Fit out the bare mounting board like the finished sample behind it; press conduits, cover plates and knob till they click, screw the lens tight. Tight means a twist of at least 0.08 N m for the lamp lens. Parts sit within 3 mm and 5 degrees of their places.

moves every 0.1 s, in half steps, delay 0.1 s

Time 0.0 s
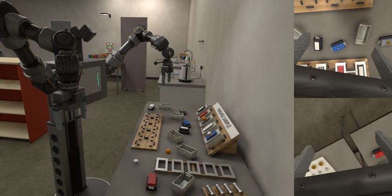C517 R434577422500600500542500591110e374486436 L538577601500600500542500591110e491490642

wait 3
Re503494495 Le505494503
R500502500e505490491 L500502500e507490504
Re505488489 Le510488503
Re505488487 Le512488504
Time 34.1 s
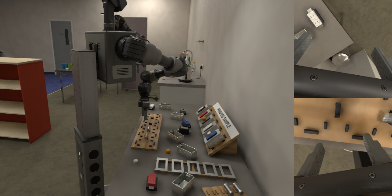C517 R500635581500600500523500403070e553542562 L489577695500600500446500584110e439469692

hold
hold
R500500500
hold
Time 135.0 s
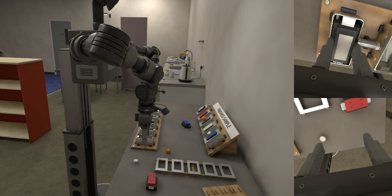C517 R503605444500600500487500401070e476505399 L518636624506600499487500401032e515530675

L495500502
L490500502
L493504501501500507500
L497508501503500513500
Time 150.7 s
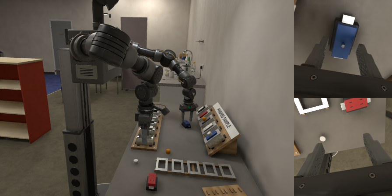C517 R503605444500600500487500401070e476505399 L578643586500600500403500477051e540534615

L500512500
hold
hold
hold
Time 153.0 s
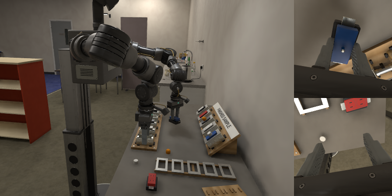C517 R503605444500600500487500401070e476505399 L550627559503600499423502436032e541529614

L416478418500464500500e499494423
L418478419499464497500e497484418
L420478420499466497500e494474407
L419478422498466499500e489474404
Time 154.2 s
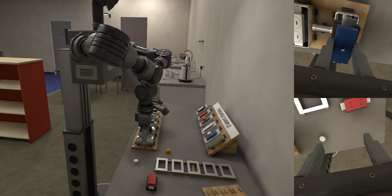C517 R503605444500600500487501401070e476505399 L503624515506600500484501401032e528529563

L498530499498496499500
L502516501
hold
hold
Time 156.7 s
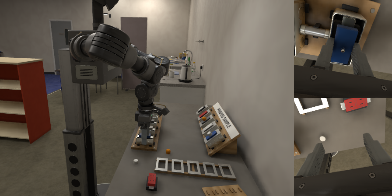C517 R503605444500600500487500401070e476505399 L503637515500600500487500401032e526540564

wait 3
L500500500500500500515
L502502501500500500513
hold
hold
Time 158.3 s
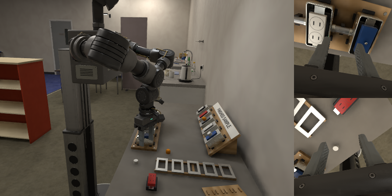C517 R505608442500600500437501423051e475508399 L506623531500600500487500401045e534529574

R512538477500540500500 L516480616
R514538478501538498500 L517484619
R513538480498538499500 L517484619
R514536482498538499500 L517484619
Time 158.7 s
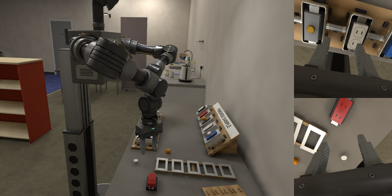C517 R507616437500600501418500443051e474514398 L509619554500600500487500401045e541523595

R512538481500538500500 L517484619
R511540483501540498500 L518484617
R511540483500540500500 L518482613
R510542485500540500500 L519482616
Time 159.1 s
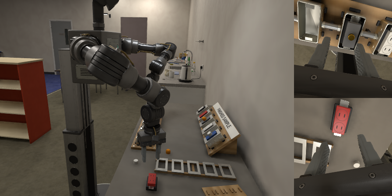C517 R510624434500600500405500468051e474519398 L514616578500600500487500401045e542520621

R506542488498538499500 L517482615
R505542491498536499500 L517484619
R505538496501534498500 L519484616
R504532497501530498500e504514505 L519484616
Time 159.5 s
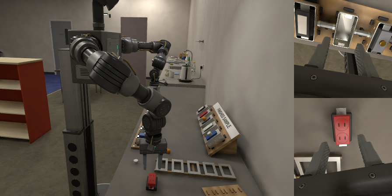C517 R511633431500600500400500493051e475525400 L518612601500600500487500401045e534516650

R501528498500524500500 L517482615
R501522498500516500500 L517480615
R498518499500508500500 L516482616
L517482612e402484585
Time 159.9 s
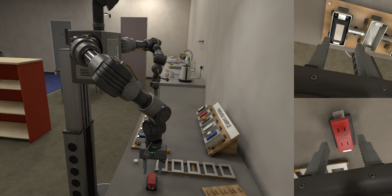C517 R512639431500600500400500509051e477528401 L522609624500600500487500401045e517512675

L517484608e412484567
R500500500 L515486589e427494550
L513490572e444500534
L508494549
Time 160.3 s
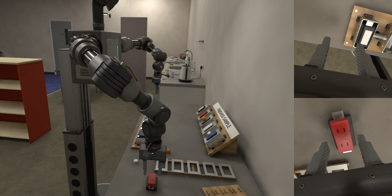C517 R511639431500600500400500509051e477529401 L525606644500600499487499401045e499510690

L507494535
L502496519
L501498507
hold
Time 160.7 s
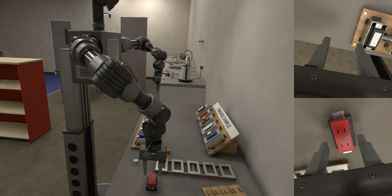C517 R512639431500600500400500509051e477529401 L526605651500600500487500401045e493510694

hold
R500512500
R499526497
R498532499
R499528497
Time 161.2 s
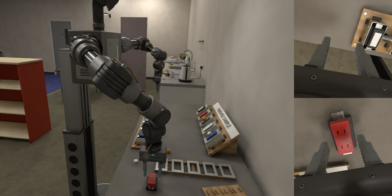C517 R511642431500600500400500509051e477530402 L526605651500600500487500401045e493510694

R500518500
R500512500
hold
hold
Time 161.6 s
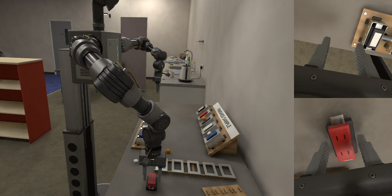C517 R511646431500600500400500509051e478533403 L526605651500600500487500401045e493510694

hold
R500500500500498500470
hold
R500500500500500500500
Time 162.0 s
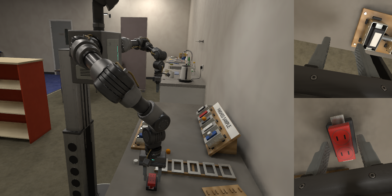C517 R511646431500600500400500508042e478533403 L526605651500600500487500401045e493510694

hold
hold
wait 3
R500478500
R500454500
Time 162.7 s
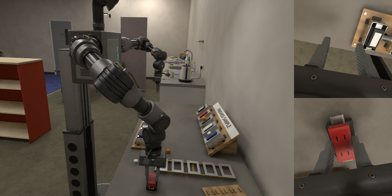C517 R512646431500600500400500509032e478533403 L526605651500600500487500401045e493510694

R500442500
R497448501
R499468502
hold
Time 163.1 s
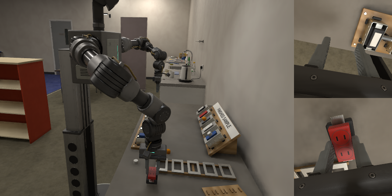C517 R511637431500600500400500509032e475528400 L526605651500600500487500401045e493510694

hold
hold
hold
B500500503
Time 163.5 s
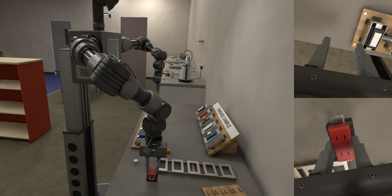C517 R512635431500600500400500509032e475527400 L526605651500600500487500401045e493510694

B500500511
B500500524
L498502504 B500500537
R503498504 B500500548
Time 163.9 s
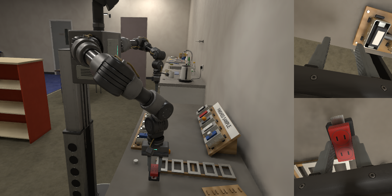C517 R515635434500600500400500506032e480527402 L523605654500600500490500400045e488510696

B500500557
L498500504 B500500566
B500500573
R499498502 B500500576
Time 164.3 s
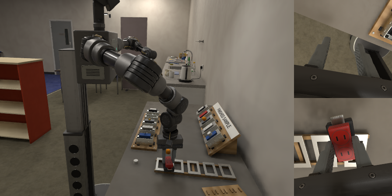C517 R533635451500600500401500489032e503527414 L504605670500600500506500400045e463510705

B500500579
L497500501 B500500579
B500500577
B500500573
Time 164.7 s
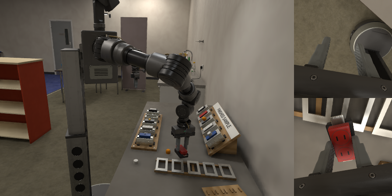C517 R552635479500600500406500467032e532527436 L474605685500600500529500404045e426510710

B500500568
L501498498 B500500558
B500500549
R502500496 B500500539
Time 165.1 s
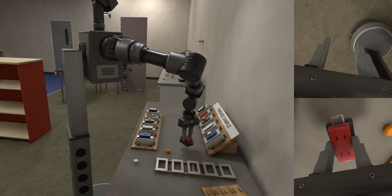C517 R563635507500600500414500449032e552527460 L446605693500600500547500412045e393510708

R500500496 L503500499 B500500527
B500500514
R500500496 L504500497
hold
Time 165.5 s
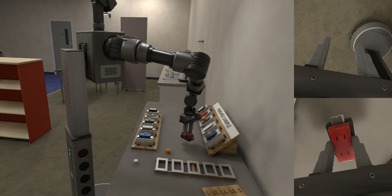C517 R566635519500600500419500442032e559527472 L434605695500600500555500416045e380510705

hold
hold
hold
R496496503
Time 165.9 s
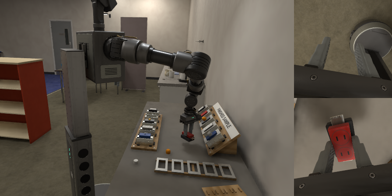C517 R567635518500600500419500442032e559527471 L434605695500600500555500416045e381510705

R488486514500494500500
R479474532500488500500
R462470557501482498500
R447472576499478497500
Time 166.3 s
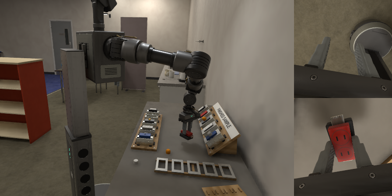C517 R564633521500600500421500439032e559526472 L434605695500600500555500416045e381510705

R438476590499476497500
R437478591498474499500e519498595
R436480589498474499500e515496602
R437482587498474499500e508496610
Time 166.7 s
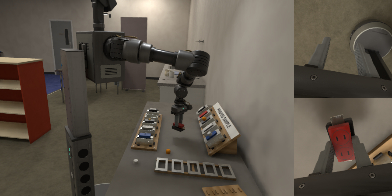C517 R553628538502600500432501427032e563526487 L434605695500600500555500416045e381510705

R438484590501474498500e501498611
R438482590500474500500
R438482590498474499500
R436482589499474497500
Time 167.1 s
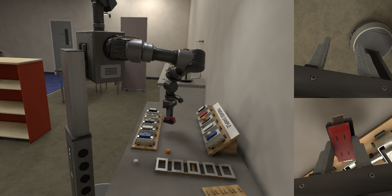C517 R541624556503600500447501415032e564525510 L434605695500600500555500416045e381510705

R436482589499474497500
R436482589499476497500
R435484590498474499500e460490612
R435490588500474500500e450478614
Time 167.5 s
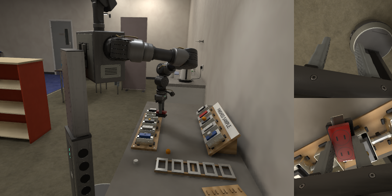C517 R528621574504600499463501407032e560525533 L434605695500600500555500416045e381510705

R440502586501476498500e448476606
R447516576499478497500e443498592
R461532554498480499500e454522564
R475542532500484500500
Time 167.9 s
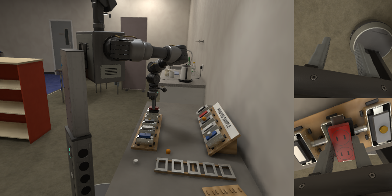C517 R516621592506600499479500402032e549522555 L434605695500600500555500416045e381510705

R491540513
R498528504
R501514498
hold
